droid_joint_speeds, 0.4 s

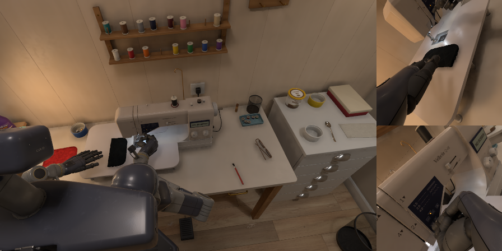R joints 79 35 -128 115 -51 -73 167, 494 -169 912, 90 36 -24, 37 -93 -1, 0, tips 21 44 80, 18 45 124, 6 43 74, -10 40 66, -22 39 59. L joints 34 -11 -26 128 30 -86 -49, 364 123 842, 15 -7 -99, -70 70 -15, 29, tips 56 -104 74, 27 -144 97, 4 -153 101, -18 -145 98, -40 -123 85. Torso joints 544. Base. Camera -172 -343 1749, 64 -5 -77, -12 -99 -4

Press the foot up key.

[0.06, 0.01, -0.12, 0.05, -0.05, -0.05, 0.02, 1.00, 0.000, 0.000, 0.000, 0.000, 0.000, 0.000, 0.000, 0.000, 0.000, 0.000, 0.000, 0.000, 0.000, 0.000, 0.000, 0.00, 0.00, 0.00, 0.00, 0.00, 0.00, 0.00, 0.70, 0.000, 0.000, 0.000, 0.000, 0.000, 0.000, 0.000, 0.000, 0.000, 0.000, 0.000, 0.000, 0.000, 0.000, 0.000, 0.000, 0.000, 0.000, 0.000]
